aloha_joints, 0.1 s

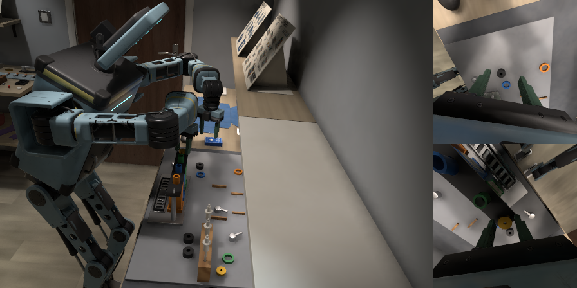R joints 119 -2 -94 99 -86 85 -151, 363 97 159, 1 0 -100, -95 32 -1, 40. L joints 123 59 -99 120 93 -86 -45, 430 273 161, 0 0 -100, 97 -26 0, 60. Torso joints 430. Base. Camera 692 -1065 831, -15 87 -47, 97 21 8
[2.149, 1.038, -1.736, 2.089, 1.630, -1.504, -0.790, 0.55, 2.083, -0.037, -1.638, 1.721, -1.500, 1.489, -2.634, 0.37, 0.430, 0.000, 0.000, 0.000]

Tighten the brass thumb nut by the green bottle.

[2.149, 1.038, -1.736, 2.088, 1.630, -1.504, -0.790, 0.55, 2.089, -0.037, -1.644, 1.721, -1.494, 1.482, -2.762, 0.02, 0.430, 0.000, 0.000, 0.000]
